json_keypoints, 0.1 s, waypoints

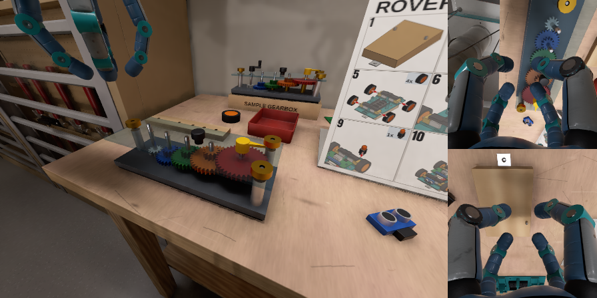R 367 -586 139, 0 0 -100, 67 74 0, 37, tips 0 -25 123, 26 0 123, 0 25 123, -25 0 123. L 280 243 179, 0 0 -100, 58 81 0, 31, tips 0 22 123, 22 0 123, 0 -22 123, -22 0 123. Base. Head 26 33. Camera 157 39 199, 75 37 -55, 44 -90 0
{"right": {"points": [367.2, -585.7, 259.1, 347.4, -607.2, 139.2, 386.1, -564.9, 138.9], "thumb": [0.0, -25.2, 123.0], "index": [26.1, 0.0, 122.8], "middle": [0.0, 25.5, 123.2], "ring": [-24.9, 0.0, 122.8]}, "left": {"points": [280.5, 243.1, 299.4, 295.1, 264.0, 179.3, 265.4, 222.3, 179.4], "thumb": [0.0, 22.2, 122.9], "index": [21.7, 0.0, 122.7], "middle": [0.0, -22.3, 122.8], "ring": [-22.0, 0.0, 123.2]}, "base": [0.0, 0.0, 0.000], "head": [0.454, 0.577]}

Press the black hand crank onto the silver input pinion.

{"right": {"points": [336.9, -601.3, 259.9, 316.6, -621.9, 140.0, 356.0, -580.5, 139.9], "thumb": [0.0, -25.0, 122.6], "index": [26.5, 0.0, 122.6], "middle": [0.0, 25.9, 122.7], "ring": [-24.8, 0.0, 122.4]}, "left": {"points": [279.4, 244.9, 298.8, 294.0, 265.8, 178.8, 264.2, 224.0, 178.9], "thumb": [0.0, 22.3, 122.9], "index": [21.8, 0.0, 122.4], "middle": [0.0, -23.4, 122.7], "ring": [-22.2, 0.0, 123.3]}, "base": [0.7, -2.2, 0.050]}
